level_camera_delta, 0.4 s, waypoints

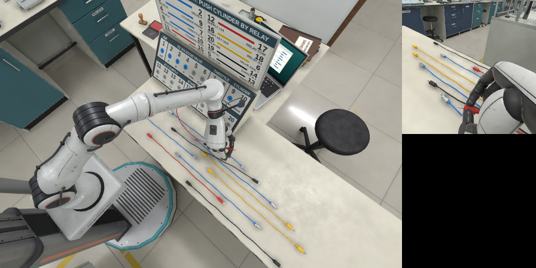R 102 823 231, 46 87 -17, -35 0 -94, 0, tips 25 52 154, 26 79 157, 9 64 89, -14 61 80, -31 59 73. Base. Camera 892, -4 93 36, 100 5 0

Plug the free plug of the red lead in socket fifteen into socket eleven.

R459459517499483505500t502515493i503486493m500500500r500500499l501499501 B500500500
